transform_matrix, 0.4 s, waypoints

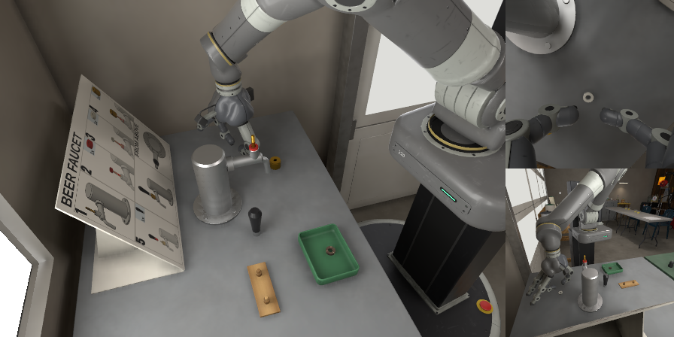R 425 -330 54, -1 1 -100, 27 -96 -1, 27, tips 0 -27 158, 30 125 157, 0 24 160, -30 125 157. Camera 647 355 678, -25 -67 -70, -91 41 -6
matrix: 0.964 0.266 -0.005 0.425 0.266 -0.964 0.007 -0.330 -0.003 -0.008 -1.000 0.054; gripper: 0.027; thumb: 0.000 -0.027 0.158; index: 0.030 0.125 0.157; middle: 0.000 0.024 0.160; ring: -0.030 0.125 0.157

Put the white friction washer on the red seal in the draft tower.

matrix: 0.964 0.266 0.000 0.425 0.266 -0.964 0.001 -0.331 0.000 -0.001 -1.000 0.046; middle: 0.000 0.025 0.160; ring: -0.030 0.125 0.156
